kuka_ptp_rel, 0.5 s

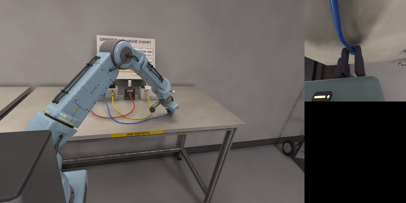R joints 45 47 -10 83 -8 27 9, 474 -542 24, 19 -43 -89, 91 42 -1, 14. Torso joints 471. Base. Camera -322 -207 472, 88 -25 -42, -23 -97 8

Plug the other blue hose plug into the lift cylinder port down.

PTP_REL {A1 0.67, A2 1.67, A3 6.54, A4 -5.84, A5 -9.20, A6 -2.85, A7 -17.58}
GRIP(0.0)
